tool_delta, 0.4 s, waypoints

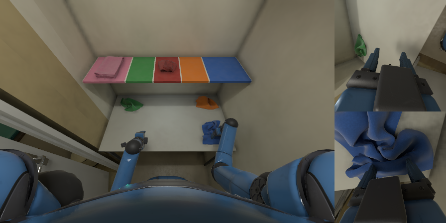R 407 848 354, -1 100 1, 100 1 -1, 85. L -167 735 309, 0 81 59, 0 59 -81, 60. Base. Head 0 54. Camera 1697, 0 81 58, 100 0 0

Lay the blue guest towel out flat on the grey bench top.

R499500509500499500501 L500500500500500499500 B500500500
